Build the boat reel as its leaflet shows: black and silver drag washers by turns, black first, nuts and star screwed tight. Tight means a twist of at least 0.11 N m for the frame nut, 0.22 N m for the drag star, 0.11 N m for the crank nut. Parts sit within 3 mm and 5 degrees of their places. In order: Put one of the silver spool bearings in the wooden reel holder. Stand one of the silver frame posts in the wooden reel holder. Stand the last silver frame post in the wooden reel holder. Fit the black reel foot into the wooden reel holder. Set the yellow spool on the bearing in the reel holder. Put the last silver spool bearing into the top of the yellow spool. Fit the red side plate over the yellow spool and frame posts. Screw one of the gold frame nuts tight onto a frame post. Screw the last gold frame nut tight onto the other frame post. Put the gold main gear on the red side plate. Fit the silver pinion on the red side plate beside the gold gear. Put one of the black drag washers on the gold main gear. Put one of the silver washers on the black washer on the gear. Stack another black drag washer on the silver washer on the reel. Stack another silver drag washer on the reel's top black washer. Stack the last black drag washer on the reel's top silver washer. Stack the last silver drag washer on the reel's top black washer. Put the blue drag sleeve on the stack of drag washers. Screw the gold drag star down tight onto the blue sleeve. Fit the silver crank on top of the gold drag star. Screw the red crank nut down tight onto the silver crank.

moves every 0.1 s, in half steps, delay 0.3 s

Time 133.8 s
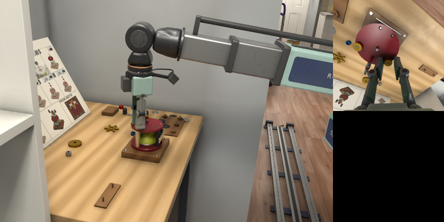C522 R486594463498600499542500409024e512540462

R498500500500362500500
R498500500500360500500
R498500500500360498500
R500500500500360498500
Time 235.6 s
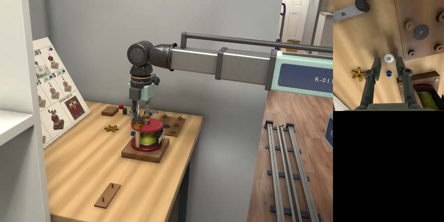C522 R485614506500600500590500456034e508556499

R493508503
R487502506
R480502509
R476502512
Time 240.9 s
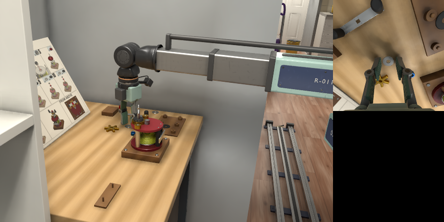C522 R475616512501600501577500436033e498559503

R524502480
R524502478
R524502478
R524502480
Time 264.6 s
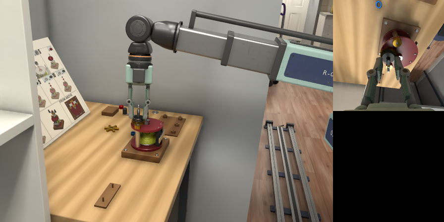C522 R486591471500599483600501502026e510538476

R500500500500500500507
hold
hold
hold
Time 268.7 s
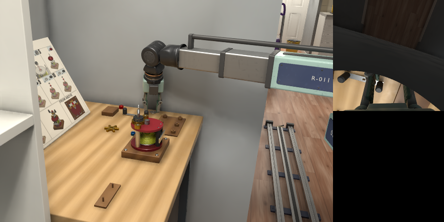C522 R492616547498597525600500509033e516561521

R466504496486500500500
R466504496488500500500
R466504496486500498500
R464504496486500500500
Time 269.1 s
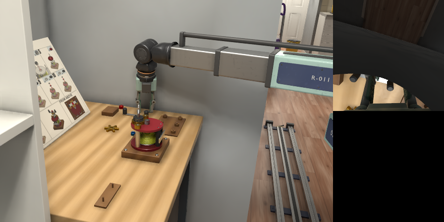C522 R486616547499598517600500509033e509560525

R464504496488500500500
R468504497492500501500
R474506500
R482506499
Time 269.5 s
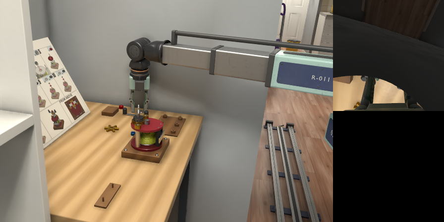C522 R480616546500600509600499509033e503559529

R494506501
R502504502502500500500
R504504503508500501500
R503502505512500502500
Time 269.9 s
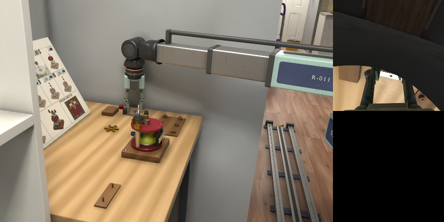C522 R476616546500600507600499509033e498559531

R501502504514500502500
R501504506514500502500
hold
hold
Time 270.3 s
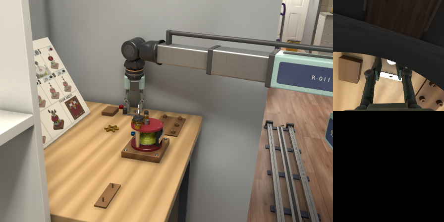C522 R477616546500599511600499509033e499559529

hold
hold
R502504502502500500489
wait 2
R500504502500500500500
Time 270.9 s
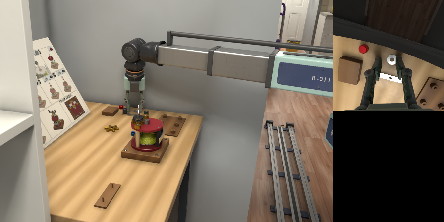C522 R477616546499599515600500509033e499560526

hold
R500502502
R500498502
R502496502
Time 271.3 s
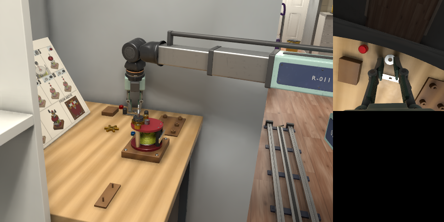C522 R477616546499599516600500509022e500560526

R502490502
R502484500
R500484500
R500490500
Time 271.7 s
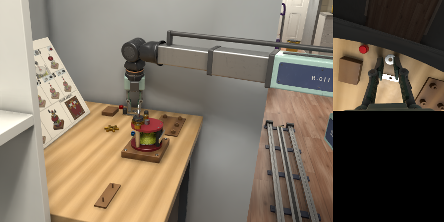C522 R477616547499599516600500509022e499559526

hold
hold
hold
R502500502500530500510
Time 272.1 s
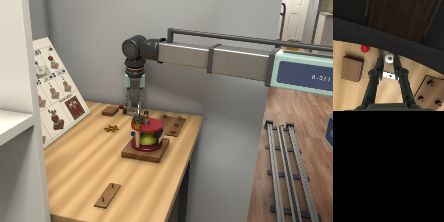C522 R477614547499599516600500509022e500557526

R505502505502560498500
R507504507504586499500
R507508509507592497500
R505512507506574499500
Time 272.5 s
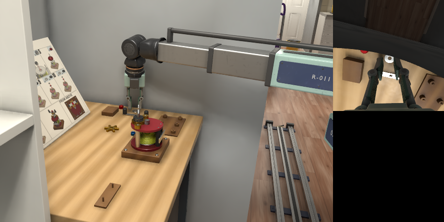C522 R477613547500599516600500499030e499557527

R503516505504548499500
R507512497
R511506494502508500500
R518502489
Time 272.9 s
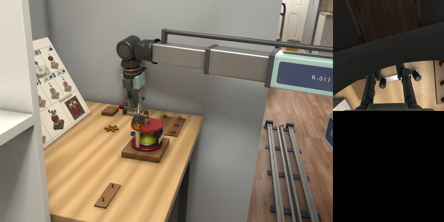C522 R478615548510598517586500450032e494559528

R523500486
R523500486
R525500484
R525502484
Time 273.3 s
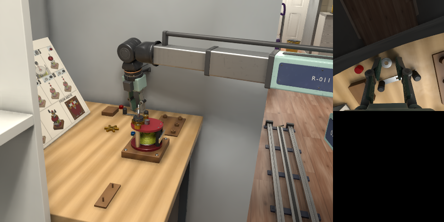C522 R480616547511598517584500446032e496560527

R525502484
R525502484
R525502486
R520502489
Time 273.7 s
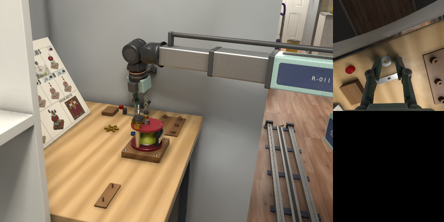C522 R484616544511598517585500447032e500560524

R513502494
R507502497
hold
R502496500
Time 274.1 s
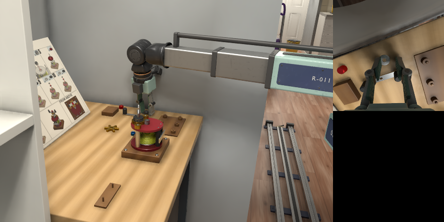C522 R488616542510598517585501447032e505560521

R502490500
R502486502
R500486500500500500504
hold
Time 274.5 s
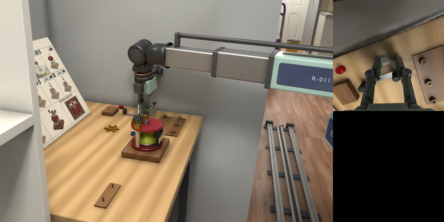C522 R489616542511598517585500447032e505560521

R498496500498500500500
R498494500489500506497
R496490497478500512500
R494490497473500518500
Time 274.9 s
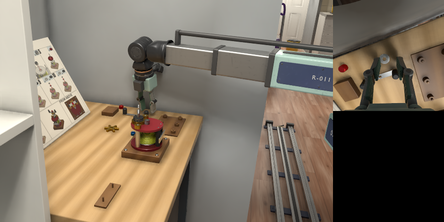C522 R489614542511598517585500447036e505558521

R494494497473500516500
hold
R498500500491500505500
hold
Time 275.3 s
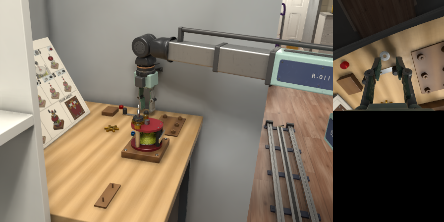C522 R488612541503600505584500447033e508556526

hold
hold
R497510506500488500500
R494520511500476500500
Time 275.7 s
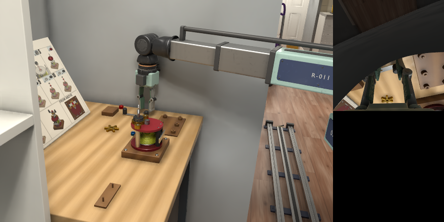C522 R488612541500600499585499447033e510555529

R494526511500476500500
R497524506
R504516501500494500500
R511508496
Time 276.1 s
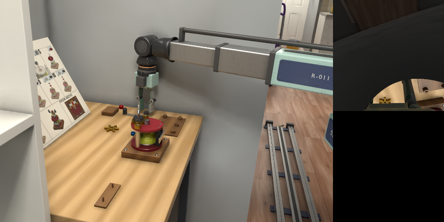C522 R487614542500600499589499454033e509557530

R517502493
R522502490
R524502488500500500500
R524502488
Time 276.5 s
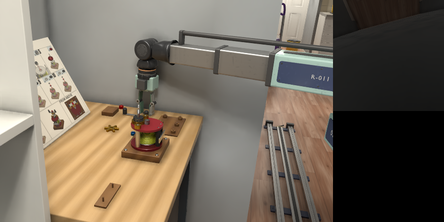C522 R488617542500600499591500458033e509559531

R520502491
R513502494
R504502499502500498500
R497502504505500497500
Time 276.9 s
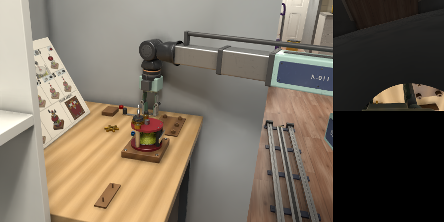C522 R492617540500600500591500458033e513559529

R496500510511500494500
R499500516520500491500
R503500517522500490500
R505502515520500491500
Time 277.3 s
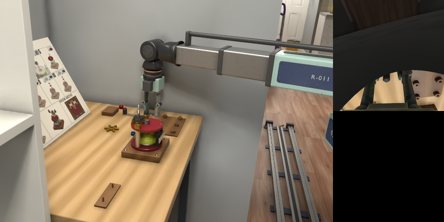C522 R493617540501600501591500458033e514559528

R504502511513500494500
hold
hold
hold
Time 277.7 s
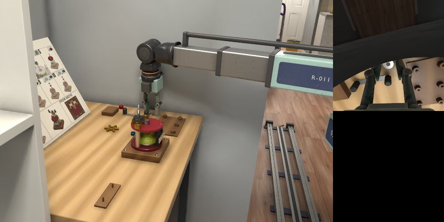C522 R493616542506599513591500458033e512559524

R500504502500500500490
hold
hold
R500504502500500500495
hold
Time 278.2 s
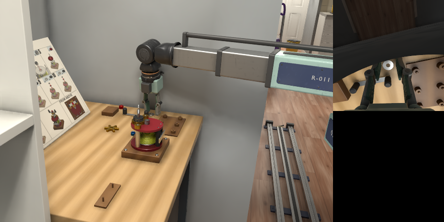C522 R493616543507599514591500458033e512560523

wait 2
R498502502
R500500502
R500496502
R500492500
R498486500
R498482498
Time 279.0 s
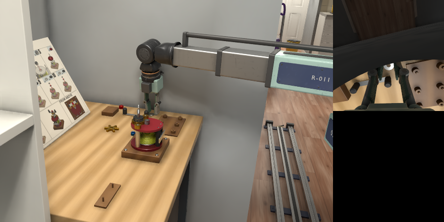C522 R494616543507599514591500458023e512560524

hold
hold
R500498500
hold
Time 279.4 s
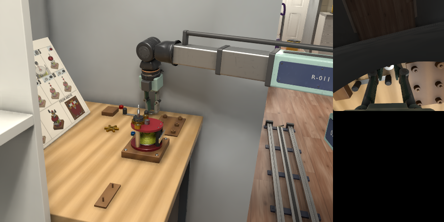C522 R493614543507599514591500458023e512558524

hold
R498474486500498500500
R496448467500494500500
R492424438500488500500
R490420415500484500500
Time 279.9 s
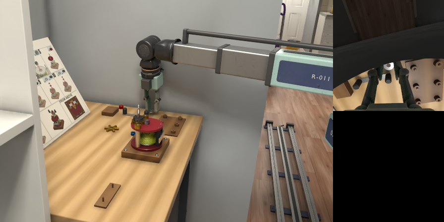C522 R493613543507599514591500458023e512557523

R487420398500480500500
R487424390498478500500
R485428386498476500500
R486432382498476500500
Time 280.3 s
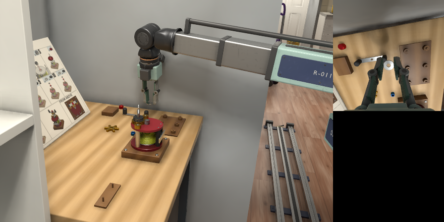C522 R492601532506599515594500465023e511547515

R486438380500476500500
R487444378500476502500
R489450374500476502500
R489454374498478500500
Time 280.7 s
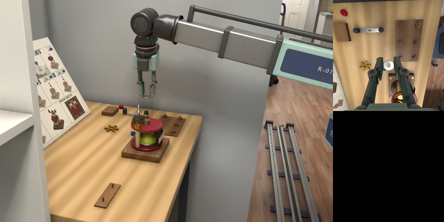C522 R489588511504599515598500479023e511536498

R487466376498478500500
R488480384500480500500
R491504413500486500500
R495520446500492500500
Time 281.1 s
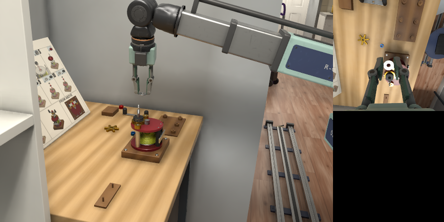C522 R487579489501599516600500493023e511528478

R496520479498496500500
hold
R500502498
hold
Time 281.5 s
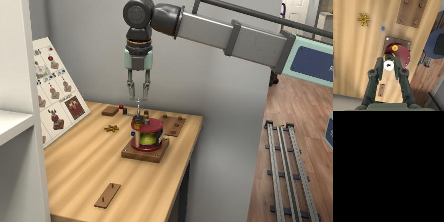C522 R485580475500599516600500502023e510528464

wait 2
R502500498
R504500499502500502500
hold
R502504498
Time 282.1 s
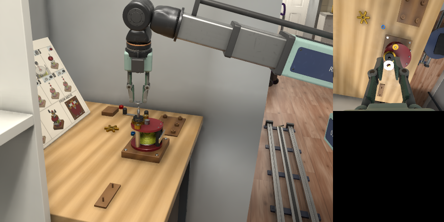C522 R485580474499599515600500502023e510528464

R500508500
R500512500
R500512500
R502512500
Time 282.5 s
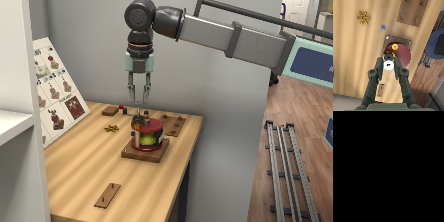C522 R486580474498599516600501502023e511529463

R500514500
R500514500
R500512500
R502508500
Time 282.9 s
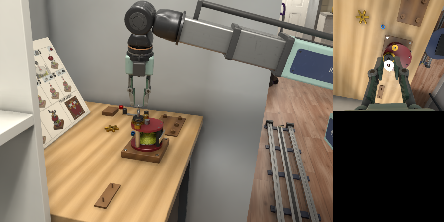C522 R486582474498599516600501502023e511530463

R502508498
R500506498
R500506498
R500506498
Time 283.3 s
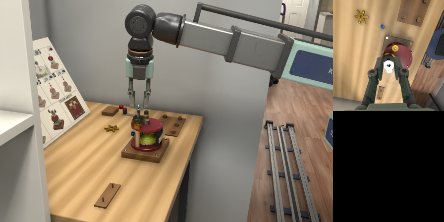C522 R486584474498599516600501502023e511532463

R500508500
R500512500
R500500500
hold
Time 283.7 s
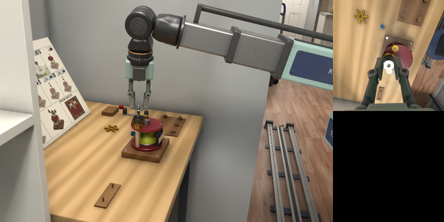C522 R486585474498599516600501502023e511533463

hold
hold
hold
hold
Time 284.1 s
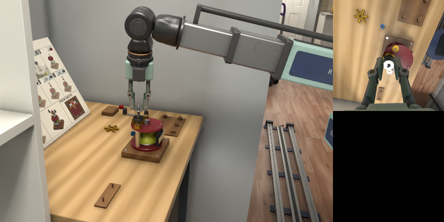C522 R486585474498599516600501502023e511533463

hold
R500498500
R502498500498500500500
R502498500488500498500
R502498502476500498500
R500498502476500498500
hold
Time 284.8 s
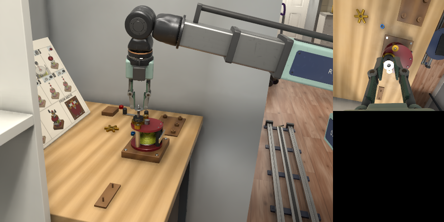C522 R486585474498599515600501502023e511533463

R500502500
R500506500
R502508500
R502508500
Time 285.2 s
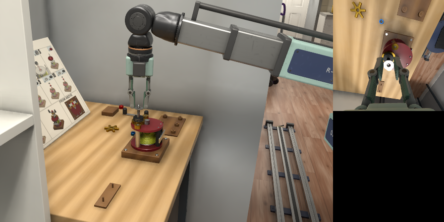C522 R486585475499600504600501502023e510532469

R502510498
R502514498
R502520498
R500500500
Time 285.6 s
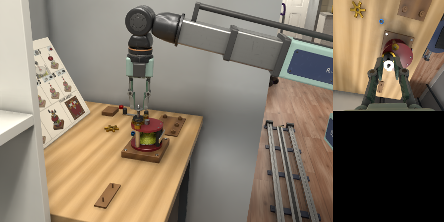C522 R486585475499600504600501502023e511532469

R502496500500500500497
R502488500500500500500
hold
hold
